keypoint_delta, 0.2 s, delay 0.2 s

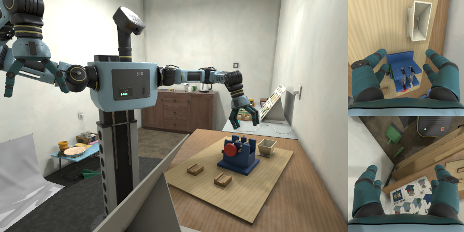R -380 60 556, 0 100 0, 79 0 61, 112, tips 19 -66 131, 19 66 131, -19 66 131, -19 -66 131. L 335 260 892, 27 94 -23, 72 -35 -60, 78, tips 18 47 131, 19 -47 131, -19 -47 131, -19 47 131. Base. Camera 416, 0 24 97, 100 0 0

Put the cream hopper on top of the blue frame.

R500500500500501500500501500 L599511492467534529452491541t500500500i500500500m500500500r500500500 B500500500
